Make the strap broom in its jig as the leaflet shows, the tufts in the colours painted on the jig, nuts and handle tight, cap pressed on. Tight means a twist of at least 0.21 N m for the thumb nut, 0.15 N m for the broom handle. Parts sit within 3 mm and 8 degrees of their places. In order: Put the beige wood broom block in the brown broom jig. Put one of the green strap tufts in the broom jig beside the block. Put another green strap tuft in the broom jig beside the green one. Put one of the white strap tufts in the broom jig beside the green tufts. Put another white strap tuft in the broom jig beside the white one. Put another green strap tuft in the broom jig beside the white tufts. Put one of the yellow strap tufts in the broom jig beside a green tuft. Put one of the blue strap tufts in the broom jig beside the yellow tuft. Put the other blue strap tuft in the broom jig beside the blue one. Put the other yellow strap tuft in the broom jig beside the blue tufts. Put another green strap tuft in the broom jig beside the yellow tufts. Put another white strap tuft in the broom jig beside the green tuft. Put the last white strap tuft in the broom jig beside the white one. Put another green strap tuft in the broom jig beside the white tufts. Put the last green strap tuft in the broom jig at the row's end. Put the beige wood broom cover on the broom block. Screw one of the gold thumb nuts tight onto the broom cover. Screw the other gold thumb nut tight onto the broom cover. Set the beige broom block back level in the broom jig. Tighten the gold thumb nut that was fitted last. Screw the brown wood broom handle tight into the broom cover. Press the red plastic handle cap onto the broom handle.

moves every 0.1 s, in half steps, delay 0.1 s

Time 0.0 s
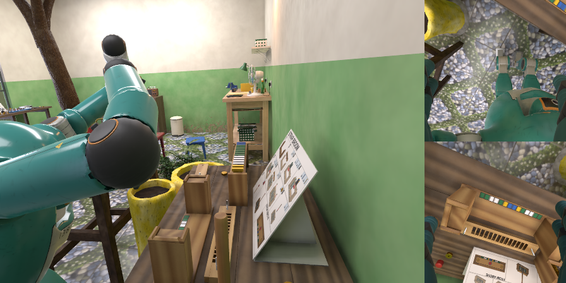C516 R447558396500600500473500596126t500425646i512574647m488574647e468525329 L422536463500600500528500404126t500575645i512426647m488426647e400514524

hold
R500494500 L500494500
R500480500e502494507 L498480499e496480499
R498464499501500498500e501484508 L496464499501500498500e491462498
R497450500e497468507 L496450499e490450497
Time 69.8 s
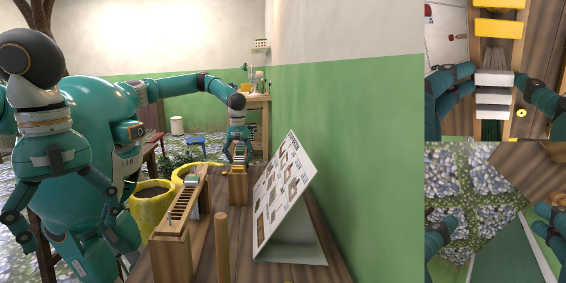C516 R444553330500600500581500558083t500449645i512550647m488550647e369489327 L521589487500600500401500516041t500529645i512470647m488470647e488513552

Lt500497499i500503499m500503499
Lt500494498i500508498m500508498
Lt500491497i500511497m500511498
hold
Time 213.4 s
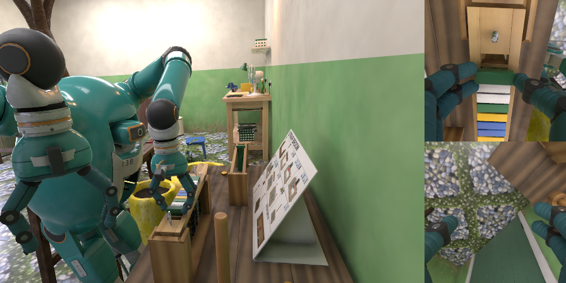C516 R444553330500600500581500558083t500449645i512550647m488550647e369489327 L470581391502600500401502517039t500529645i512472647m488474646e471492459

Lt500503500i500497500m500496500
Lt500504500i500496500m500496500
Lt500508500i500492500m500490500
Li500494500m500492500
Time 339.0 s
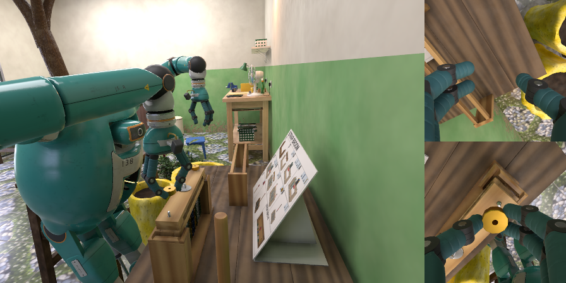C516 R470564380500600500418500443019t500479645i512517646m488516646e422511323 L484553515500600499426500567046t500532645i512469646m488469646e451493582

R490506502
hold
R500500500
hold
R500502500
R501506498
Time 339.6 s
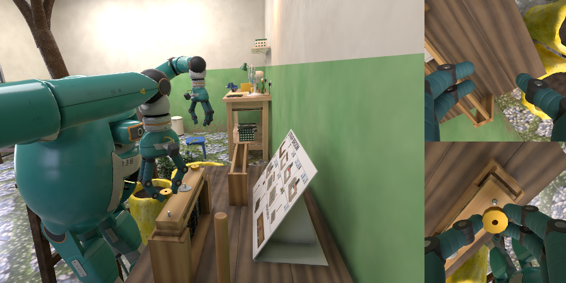C516 R468565380500600500419500442019t500479645i512517646m488516646e420512323 L484553515500600499426500567046t500532645i512469646m488469646e451493582

R501512498
R503518500
R502520501
R500520500
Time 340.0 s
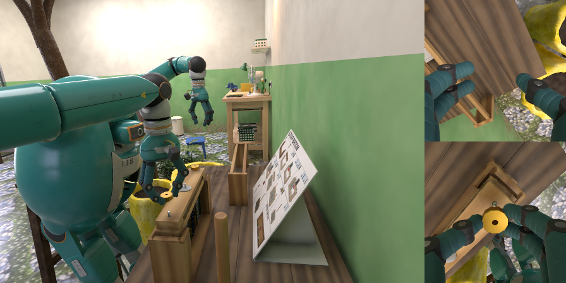C516 R469568380500600500419500442019t500479645i512517646m488516646e421513323 L484553515500600499426500567046t500532645i512469646m488469646e451493582

R500520500
R500518500
R500516500
R500512500
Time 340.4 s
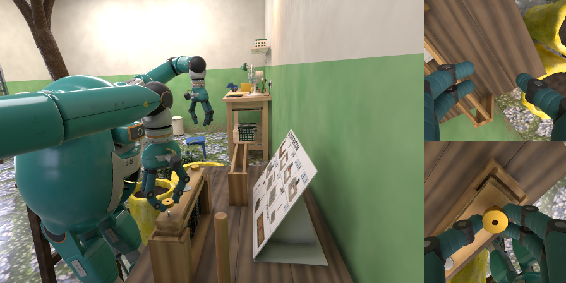C516 R469572380500600500419500442019t500479645i512517646m488516646e421515322 L484553515500600499426500567046t500532645i512469646m488469646e451493582

R500508500
R500504500
hold
hold
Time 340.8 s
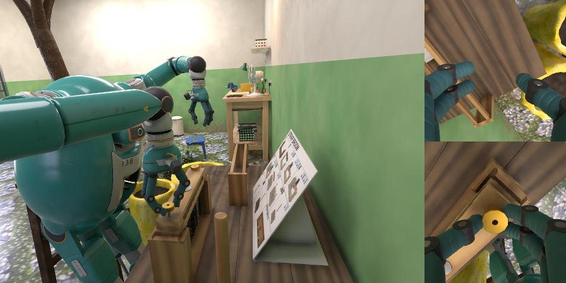C516 R469574380500600500419500442019t500479645i512517646m488516646e421516322 L484553515500600499426500567046t500532645i512469646m488469646e451493582

R500500500
R500502500
hold
R500504500
R500504500
R500504500
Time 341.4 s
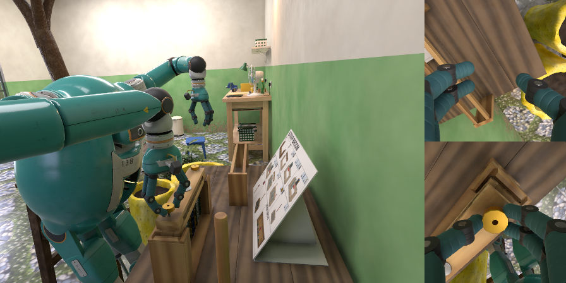C516 R469575380500600500419500442019t500479645i512517646m488516646e421516322 L484553515500600499426500567046t500532645i512469646m488469646e451493582

R500504500
R500504500
R500504500
R500504500
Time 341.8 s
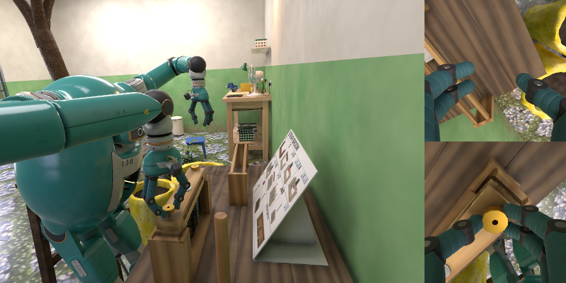C516 R469575380500600500419500442019t500479645i512517646m488516646e421516322 L484553515500600499426500567046t500532645i512469646m488469646e451493582

hold
hold
hold
R499502502
hold
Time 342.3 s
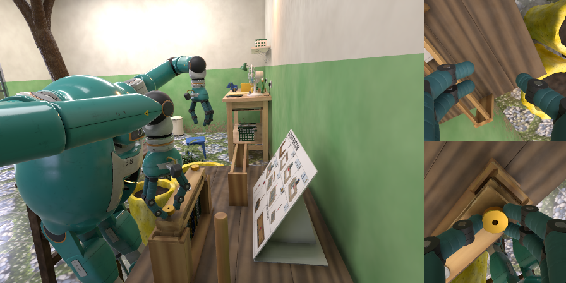C516 R469576380500600500419500442019t500479645i512517646m488516646e421517322 L484553515500600499426500567046t500532645i512469646m488469646e451493582

R500504500
R502504501
R502504501
R502504501t500516494i500485494
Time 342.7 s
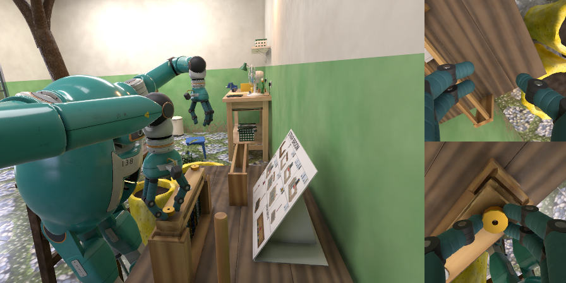C516 R468577380500600500419500442019t500480645i512517646m488516646e421517322 L484553515500600499426501567046t500532645i512469646m488469646e451493582

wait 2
R500502503500514500500
R500502503500530500500
R502504501500546500500
R502504501501560498500
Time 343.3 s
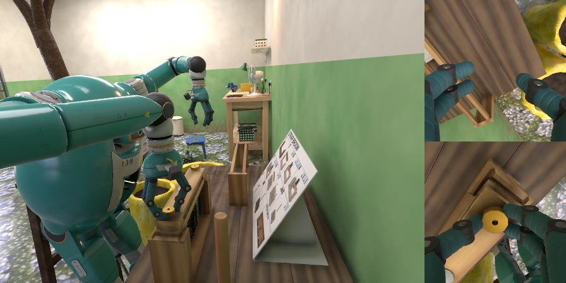C516 R468577380500600500413500450019t500479645i512516646m488516646e421517322 L484553515500600499426500567046t500532645i512469646m488469646e451493582

R500502503501566498500e499494502
R500502503500568500500
R502504501500568500500
R502504501500568500500
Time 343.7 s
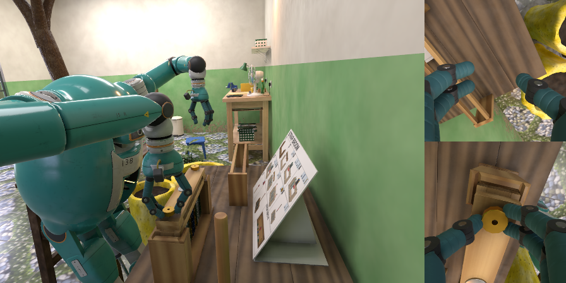C516 R469577380500600500400500500019t500479645i512516646m488515646e421517322 L484553515500600499426500567046t500532645i512469646m488469646e451493582

R502502501500568500500
R502504501500568500500
R502504501500568500500
R500504500500568500500
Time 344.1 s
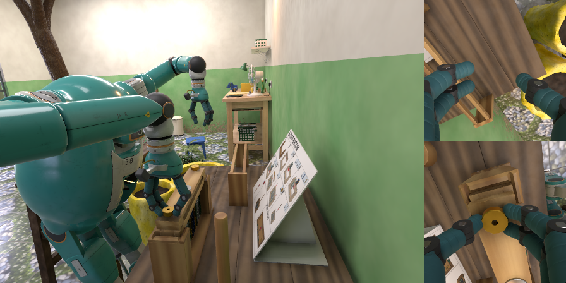C516 R469577380500600500412500547019t500479645i512516646m488515646e421517323 L484553515500600499426500567046t500532645i512469646m488469646e451493582

R500504500500568500500
R500504500500568500500
R500504500500568500500e497494500
R500504500500566500500
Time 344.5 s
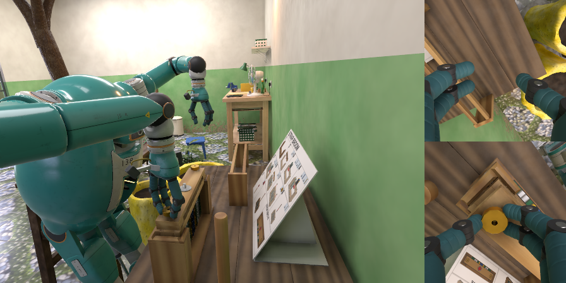C516 R469577380500600500445500583019t500479645i512516646m488515646e421517323 L484553515500600499426500567046t500532645i512469646m488469646e451493582

R500504500500568500500
R500504500500568500500
R500504500500568500500
R500504500500566500500
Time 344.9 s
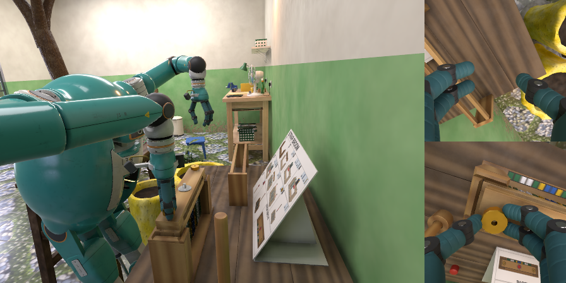C516 R469577380500600500491500600019t500479645i512516646m488515646e421516323 L484553515500600499426500567046t500532645i512469646m488469646e451492582

R500504500500568500500
R500504500500568500500
R500504500500566500500
R500504500500566500500
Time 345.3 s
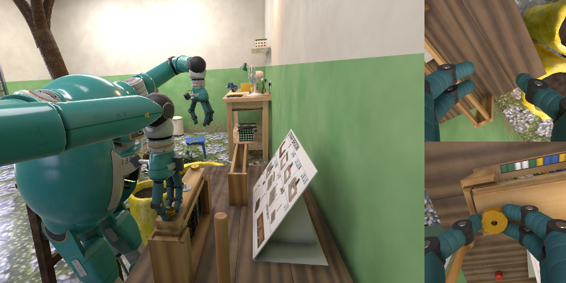C516 R469577380500600500539500592019t500479645i512516646m488515646e421517323 L484553515500600499426500567046t500532645i512469646m488469646e451492582

R499504502500568500500e501494498
R499504502500568500500
R499504502502568501500
R499504502502568501500
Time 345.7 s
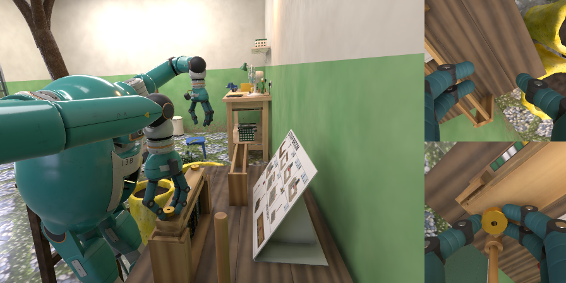C516 R469577380500600500574500567019t500479645i512516646m488515646e421516322 L484553515500600499426500567046t500532645i512469646m488469646e451493582

R499504502500568500500
R499504502500566500500
R499504502500566500500
R499504502500568500500
